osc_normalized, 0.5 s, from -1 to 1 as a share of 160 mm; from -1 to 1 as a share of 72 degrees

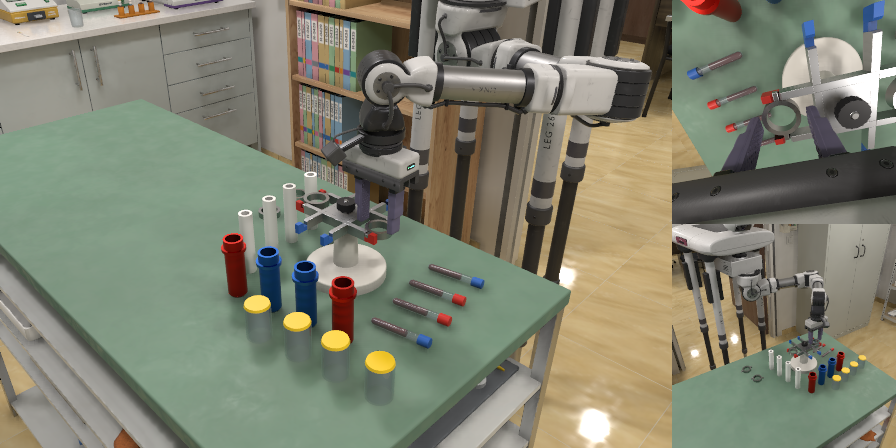R 675 68 132, 0 0 -100, -13 -99 0, 50. Base. Camera 1400 506 608, -71 -50 -50, -58 81 0

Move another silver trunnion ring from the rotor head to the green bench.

[0.002, 0.007, -0.042, 0.000, 0.000, 0.003, 0.34, 0.000, 0.000, 0.000]
